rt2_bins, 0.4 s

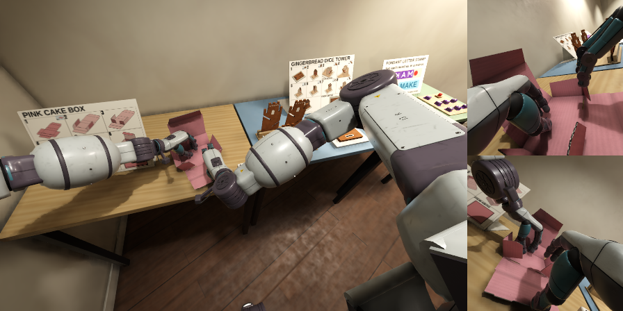R 599 -70 62, 51 0 -86, 86 1 51, 93, tips 20 -2 153, 30 111 154, 6 111 155. L 742 -6 28, 13 -38 -92, -68 64 -36, 13, tips 21 -42 153, 30 -76 155, 6 -76 155. Base. Camera 147 -25 642, 62 -20 -76, -31 -95 0

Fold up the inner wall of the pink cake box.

0 142 131 146 128 133 128 94 129 134 128 128 128 128 128 128 128 128 128 128 128 128 128 185 128 128 128 128 128 128 128 128 128 128 128 128
